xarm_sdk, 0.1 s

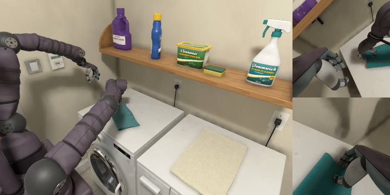R 703 252 19, 0 1 -100, 41 91 1, 30, tips 15 19 140, 21 65 141, 4 64 140, -13 65 136, -28 68 121. L 609 386 219, 0 0 -100, -100 0 0, 30, tips 15 -19 140, 21 -64 140, 4 -64 140, -12 -65 136, -27 -68 121. Camera 14 -646 721, 66 57 -49, 66 -75 1
right.set_servo_cartesian([702.7, 251.6, 19.4, 179.7, -0.1, 155.8])
right.set_gripper_position(225)
right.move_thumb(15.5, 19.3, 139.8)
right.move_index(20.7, 64.6, 140.7)
right.move_middle(4.1, 64.3, 140.1)
right.move_ring(-12.5, 65.2, 135.8)
right.move_little(-27.6, 67.6, 120.8)
left.set_servo_cartesian([609.4, 385.5, 219.5, 179.9, -0.1, -90.0])
left.set_gripper_position(223)
left.move_thumb(14.9, -19.3, 139.6)
left.move_index(21.0, -64.3, 140.4)
left.move_middle(4.2, -64.3, 139.9)
left.move_ring(-12.4, -65.3, 135.9)
left.move_little(-27.2, -68.1, 120.9)

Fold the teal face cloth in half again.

right.set_servo_cartesian([702.7, 251.1, 18.2, 179.7, -0.1, 155.8])
right.set_gripper_position(188)
right.move_thumb(14.5, 24.3, 139.8)
right.move_index(20.7, 59.6, 140.7)
right.move_middle(4.1, 60.3, 141.1)
right.move_ring(-12.6, 60.2, 135.8)
right.move_little(-27.6, 62.6, 120.8)
left.set_servo_cartesian([609.5, 385.6, 219.4, 179.9, -0.1, -90.1])
left.set_gripper_position(221)
left.move_thumb(15.1, -19.5, 139.9)
left.move_index(20.9, -64.8, 141.0)
left.move_middle(4.2, -64.8, 140.0)
left.move_ring(-12.5, -65.2, 135.9)
left.move_little(-27.2, -67.9, 120.9)
